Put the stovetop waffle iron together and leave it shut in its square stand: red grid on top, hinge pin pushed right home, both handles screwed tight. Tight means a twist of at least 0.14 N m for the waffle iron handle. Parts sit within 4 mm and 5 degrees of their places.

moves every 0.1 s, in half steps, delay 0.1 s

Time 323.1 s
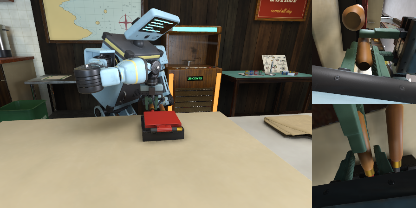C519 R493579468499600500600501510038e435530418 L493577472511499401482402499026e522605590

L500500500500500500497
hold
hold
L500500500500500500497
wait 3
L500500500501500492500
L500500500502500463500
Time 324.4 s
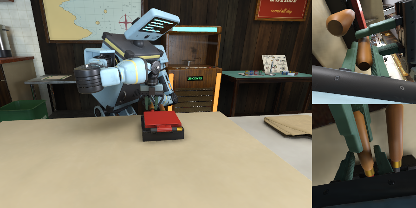C519 R493579468499600500600501510038e434530418 L493577472511499401444417494024e531601586

L500500500507500424500
L500500500506500422500
L500498500506500422500
L500498500509500423500
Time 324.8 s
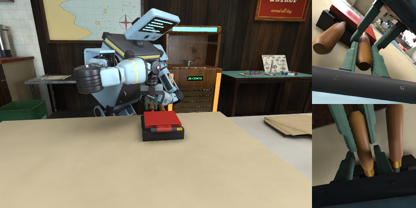C519 R493579468499600500600501510038e435530418 L493577472511499401407463491024e541594580

L500500500509500423500
L500500500507500424500
L500500500507500424500
L500500500507500424500
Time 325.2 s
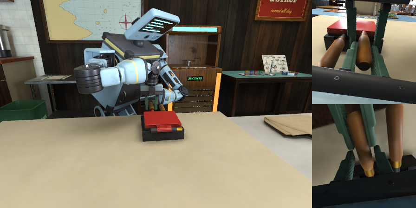C519 R493579468499600500600501510038e435530418 L493577472510499401403522490024e549585573

L500500500507500424500
L500500500507500424500
L500500500509500423500
L500498500509500423500
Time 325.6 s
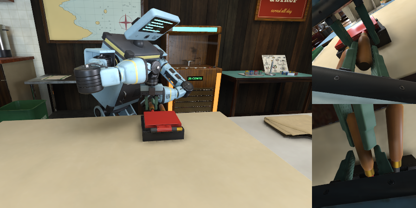C519 R493579468499600500600501510038e435530418 L493577472510500401432573493024e554575565

L500498500507500424500
L500500500506500431500
L499498501505500442500
L499498501504500459500
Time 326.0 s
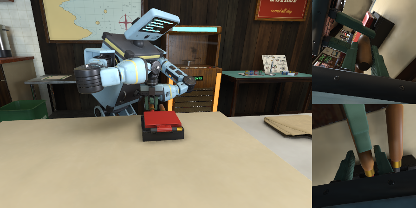C519 R493579468499600500600501510038e435530418 L493577472510500401483599498024e557564558

L499500501503500470500
L500500500502500475500
L500498500502500475500
L500498500503500482500
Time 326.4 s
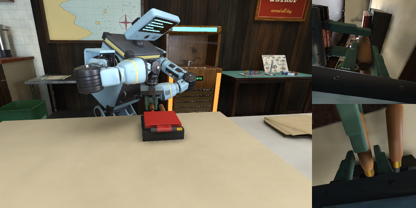C519 R493579468499600500600501510038e435530418 L493577472510500401508600501024e557557553

hold
L500500500
hold
L500500500500500500514
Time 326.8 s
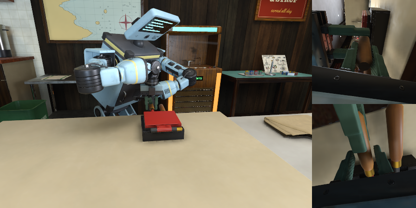C519 R493579468499600500600501510038e435530418 L493577472510500401518598502024e557551549

hold
hold
hold
hold
L500500500499500508500
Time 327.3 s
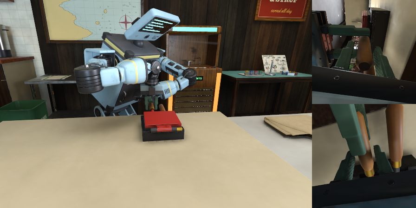C519 R493579468499600500600501510038e435530418 L493577472510500401518598502038e557551549

L500500500496500538500
L500500500493500568500
L500500500492500582500
L500500500491500583500
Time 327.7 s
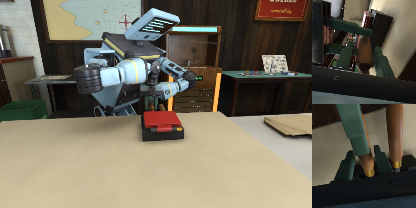C519 R493579468499600500600501510038e434530418 L493577472510500401490600499038e557557553

L500502500491500583500
L500502500491502583500
L501500501489502582500
L501498501491500580500
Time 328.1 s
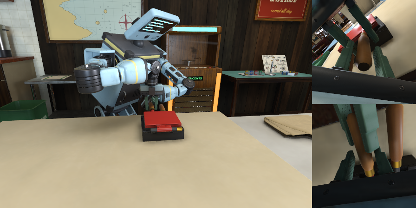C519 R493579468499600500600501510038e434530418 L493577472510500400432573493038e555571563

L500500500492500582500
L497500500492500582500
L500500500491500580500
L500498500491500577500
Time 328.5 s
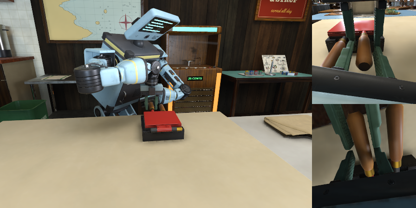C519 R493579468499600500600501510038e434530418 L493577472510500401402518490038e550584571

L500500500491500575500
L499500501491500575500
L501500501493500576500
L500500500491500577500
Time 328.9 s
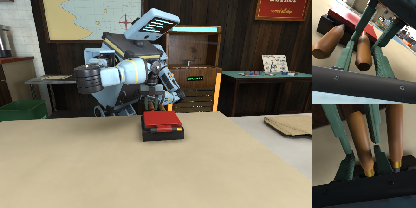C519 R493579468499600500600501510038e434530418 L493577472510499401406467491038e541594579

L500500500491500577500
L500500500493500576500
L499500501493500576500
L499500501491500575500
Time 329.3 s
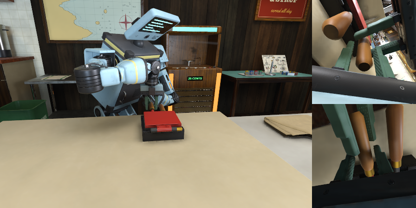C519 R493579468499600500600501510038e434530418 L493577472511499401447415495038e530602586

L500500500494500551500
hold
hold
hold
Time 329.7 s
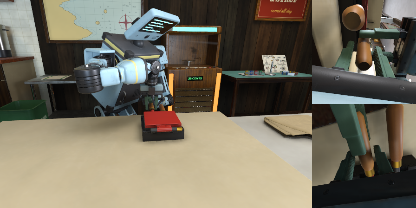C519 R493579468499600500600501510038e434530418 L493577472511499401482402499038e522605590

hold
L500500500500500500497
hold
L500500500500500500497
hold
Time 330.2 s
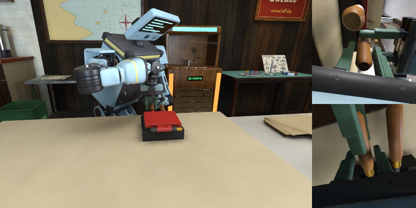C519 R493579468499600500600501510038e434530418 L493577472511499401482402499035e522605590

L500500500500500500497
hold
L500500500500500500497
hold
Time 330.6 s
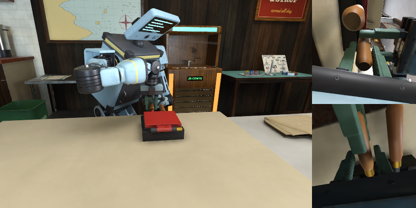C519 R493579468499600500600501510038e435530418 L493577472511499401482402499030e522605590

L500500500500500500497
hold
L500500500500500500497
hold
hold
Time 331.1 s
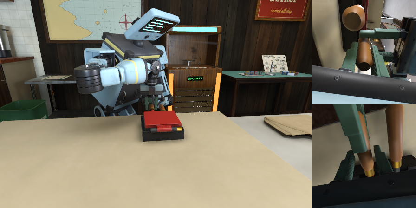C519 R493579468499600500600501510038e435530418 L493577472511499401482402499024e522605590

L500500500500500500497
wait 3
L500500500499500487500
L500500500504500456500
L500500500507500432500
L500500500507500424500
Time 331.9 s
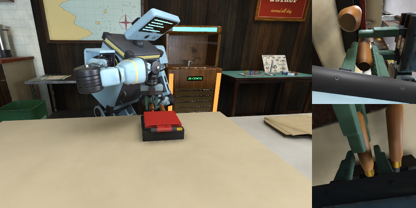C519 R493579468499600500600501510038e435530418 L493577472511499401467406497024e525604588

L500500500507500424500
L500500500507500424500
L500500500507500424500
L500500500508500421500
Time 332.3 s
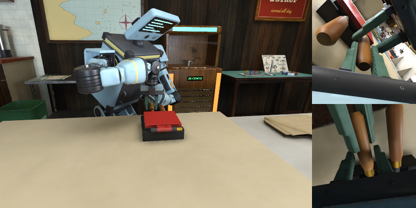C519 R493579468499600500600501510038e434530418 L493577472511499401421440492024e536598582

L500500500508500421500
L500500500507500424500
L500500500509500425500
L500500500507500424500
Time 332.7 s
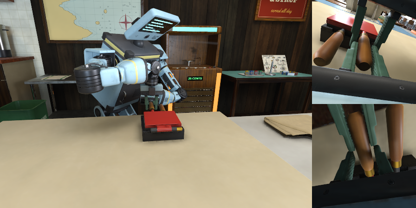C519 R493579468499600500600501510038e435530418 L493577472510499401401496490024e546589576

L500500500507500424500
L500500500507500424500
L500500500507500424500
L500500500509500423500
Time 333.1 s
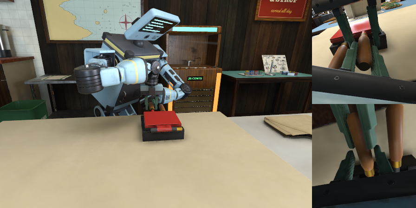C519 R493579468499600500600501510038e435530418 L493577472510499401415552491024e552580569

L500500500509500423500
L500500500507500424500
L500500500507500427500
L500500500507500430500
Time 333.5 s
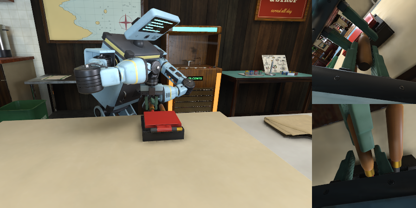C519 R493579468499600500600501510038e435530418 L493577472510500401460591496024e556569561

L500500500506500444500
L500500500504500462500
L500500500502500472500
L500500500502500475500
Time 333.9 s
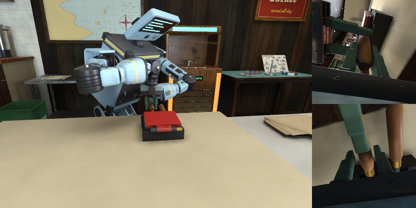C519 R493579468499600500600501510038e435530418 L493577472510500401501600500024e557560555

L500500500503500476500
L500500500502500485500
hold
hold
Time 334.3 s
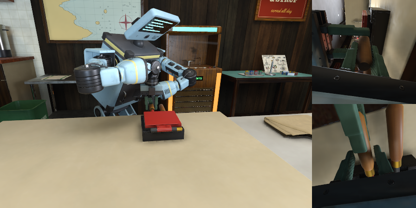C519 R493579468499600500600501510038e435530418 L493577472511500401518598502024e557551549

L500500500500500500514
hold
hold
hold
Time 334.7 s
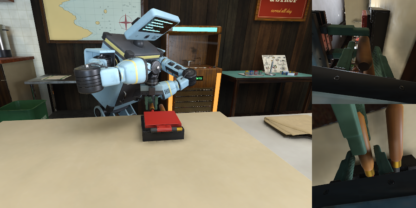C519 R493579468499600500600501510038e435530418 L493577472511500401518598502038e556551549

hold
L500500500499500517500
L500500500496500549500
L500500500493500573500
L500500500491500583500
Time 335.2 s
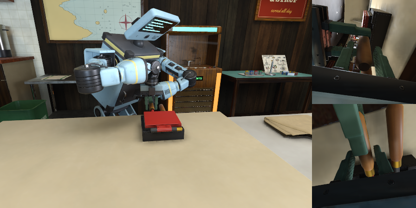C519 R493579468499600500600501510038e434530418 L493577472511500401501600500038e557555551

L500500500491500583500
L501500501491500580500
L500500500489500582500
L500500500491502583500
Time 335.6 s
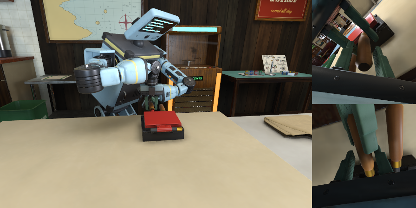C519 R493579468499600500600501510038e434530418 L493577472511500401442581494038e556569561

L499500501492502582500
L499500501491500580500
L500500500491500577500
L500500500493500576500
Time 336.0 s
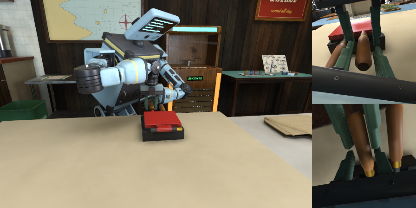C519 R493579468499600500600501510038e434530418 L493577472510500400408537491038e551581570

L500500500493500576500
L500500500491500577500
L500500500491500577500
L500500500493500576500
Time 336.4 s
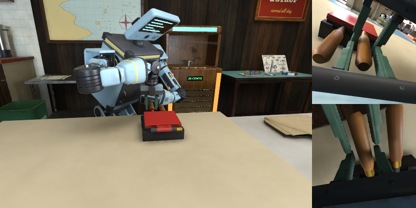C519 R493579468499600500600501510038e434530418 L493577472510500401403478490038e543592578

L500500500493500576500
L500500503491500575500
L500500503491500575500
L500500500491500577500
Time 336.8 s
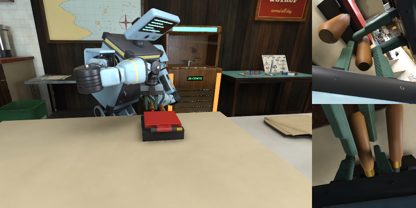C519 R493579468499600500600501510038e434530418 L493577472510500401437422494038e533600585

L499500499491500572500
L500500500496500544500
L501500501499500514500
hold
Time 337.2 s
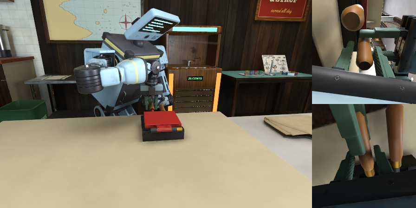C519 R493579468499600500600501510038e434530418 L493577472510499401481402499038e522605590

L500500500
hold
hold
L500500500500500500497
hold
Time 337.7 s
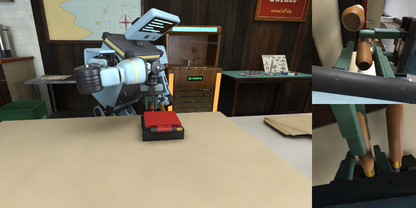C519 R493579468499600500600501510038e434530418 L493577472510499401482402499038e522605590

L500500500500500500497
hold
L500500500500500500497
hold
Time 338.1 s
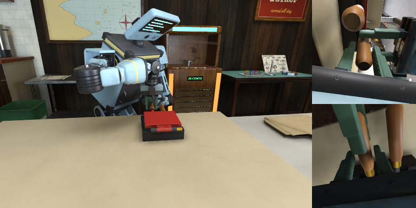C519 R493579468499600500600501510038e434530418 L493577472510499401482402499032e522605590

L500500500500500500497
hold
L500500500500500500497
hold
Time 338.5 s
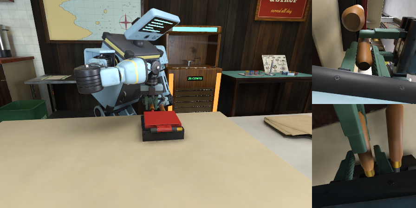C519 R493579468499600500600501510038e435530418 L493577472510499401482402499024e522605590

L500500500500500500497
hold
hold
L500500500500500500497
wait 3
L500500500501500483500
L499500499504500451500
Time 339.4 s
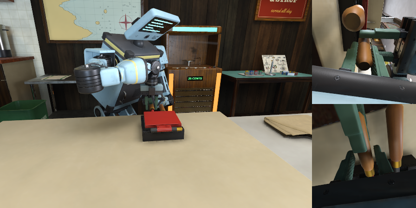C519 R493579468499600500600501510038e435530418 L493577472511500401480402498024e522605590

L499500499506500428500
L500500500506500422500
L500498500507500424500
L500498500507500424500
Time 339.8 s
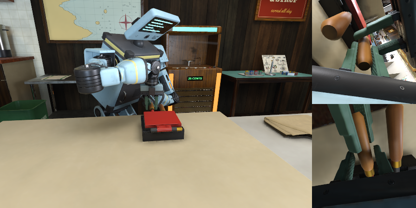C519 R493579468499600500600501510038e435530418 L493577472511499401433426493024e532601585

L500500500506500422500
L500500500507500424500
L500500500507500424500
L500500500509500423500
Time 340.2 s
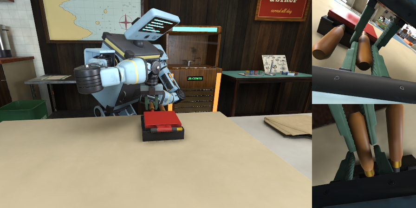C519 R493579468499600500600501510038e435530418 L493577472510499401403476490024e542593579

L500500500509500423500
L500500500507500424500
L500500500507500424500
L500500500507500424500
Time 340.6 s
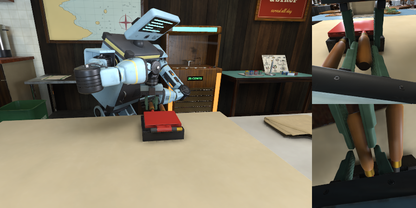C519 R493579468499600500600501510038e435530418 L493577472510500401407535490024e550584572

L500500500507500424500
L500500500508500421500
L500500500508500421500
L500500500507500424500
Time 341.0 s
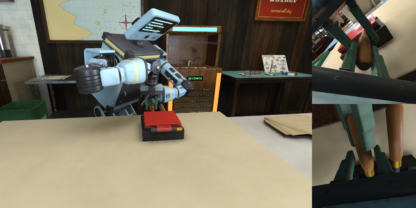C519 R493579468499600500600501510038e435530418 L493577472510500401443582494024e555574564

L500500500507500427500
L499500499507500432500
L499500499505500448500
L500500500504500465500
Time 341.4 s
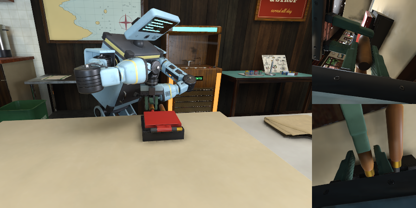C519 R493579468499600500600501510038e435530418 L493577472511500401493600499024e557563557

L500500500503500473500
L500500500503500476500
L500500500501500477500
L500500500501500486500
